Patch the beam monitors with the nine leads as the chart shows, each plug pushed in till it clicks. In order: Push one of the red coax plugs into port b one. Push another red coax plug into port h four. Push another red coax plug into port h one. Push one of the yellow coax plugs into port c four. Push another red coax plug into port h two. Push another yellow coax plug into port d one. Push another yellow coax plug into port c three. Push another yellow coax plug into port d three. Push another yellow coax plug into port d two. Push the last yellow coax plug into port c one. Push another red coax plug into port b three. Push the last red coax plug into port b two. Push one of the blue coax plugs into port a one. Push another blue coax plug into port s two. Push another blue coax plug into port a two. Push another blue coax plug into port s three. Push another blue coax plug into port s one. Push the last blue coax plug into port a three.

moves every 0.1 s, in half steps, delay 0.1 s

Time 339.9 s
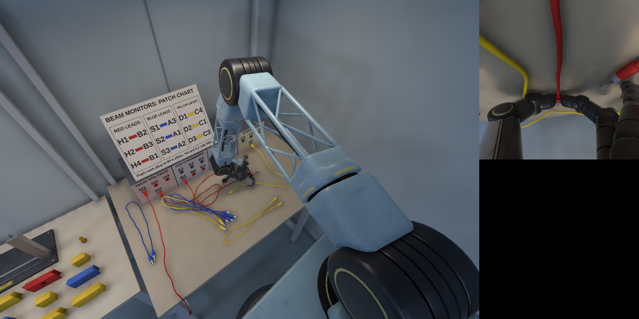C549 R516735434552577537459485590006t500483658i530622659m500512661r470613666e505572384

Ri500507494r500511491
Ri500502498r500509493
Ri500499501r500506495
hold
hold
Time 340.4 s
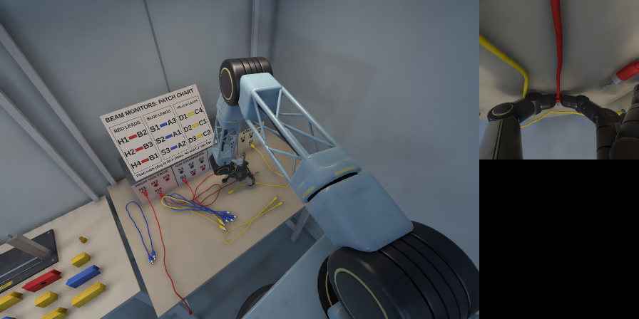C549 R516735434552577537459485590006t500483658i530627655m500512661r470626656e505572384

hold
R504476496
R508446489
R523408480503498494500
R532386473506494486500
R525368489507492476500
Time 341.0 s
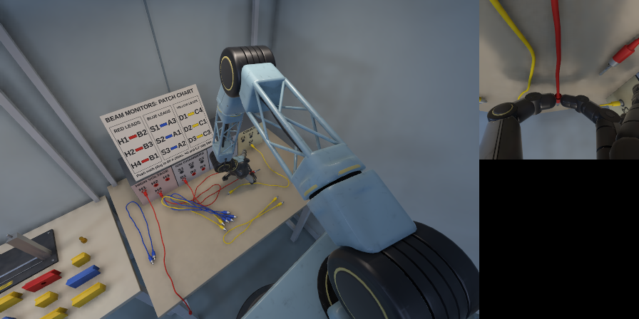C549 R520719430554574539456485589006t500483658i530627655m500512661r470626656e505557381

R510362507508490472500
R503360523511490466500
R503362523514488463500
R503362506517486460500
R501360484520484457500
